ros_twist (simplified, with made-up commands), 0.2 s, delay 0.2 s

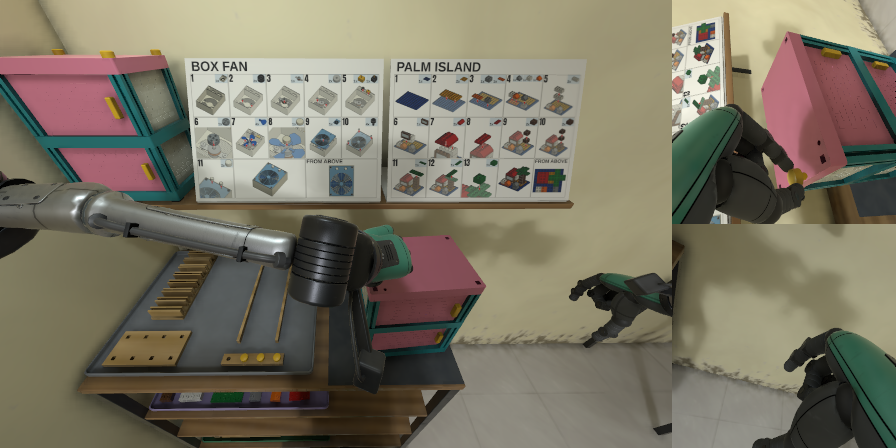R 301 -538 1003, 3 7 -100, 93 -37 0, 49, tips 15 3 125, 15 90 125, 6 43 74, -10 40 66, -21 39 60. L 359 -99 1116, 56 10 -82, -21 98 -2, 6, tips 16 -31 124, 16 -60 126, 7 -44 68, -10 -42 60, -22 -41 54. Base. Head -6 36. Camera 100 -10 1428, 79 -9 -61, -11 -99 0

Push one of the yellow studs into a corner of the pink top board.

right_twist: {linear: {x: 0.000, y: 0.000, z: 0.000}, angular: {x: 0.00, y: 0.00, z: 0.00}}
right_gripper: {position: 0.048}
right_thumb: {thumb_x: 0.000, thumb_y: 0.000, thumb_z: 0.000}
right_index: {index_x: 0.000, index_y: 0.000, index_z: 0.000}
right_middle: {middle_x: 0.000, middle_y: 0.000, middle_z: 0.000}
right_ring: {ring_x: 0.000, ring_y: 0.000, ring_z: 0.000}
right_little: {little_x: 0.000, little_y: 0.000, little_z: 0.000}
left_twist: {linear: {x: -0.006, y: -0.015, z: -0.020}, angular: {x: 0.00, y: 0.00, z: 0.00}}
left_gripper: {position: 0.000}
left_thumb: {thumb_x: 0.000, thumb_y: 0.000, thumb_z: 0.000}
left_index: {index_x: 0.000, index_y: 0.000, index_z: 0.000}
left_middle: {middle_x: 0.000, middle_y: 0.000, middle_z: 0.000}
left_ring: {ring_x: 0.000, ring_y: 0.000, ring_z: 0.000}
left_little: {little_x: 0.000, little_y: 0.000, little_z: 0.000}
cmd_vel: {linear: {x: 0.000, y: 0.000}, angular: {z: 0.00}}
head: {pan: 0.00, tilt: 0.00}
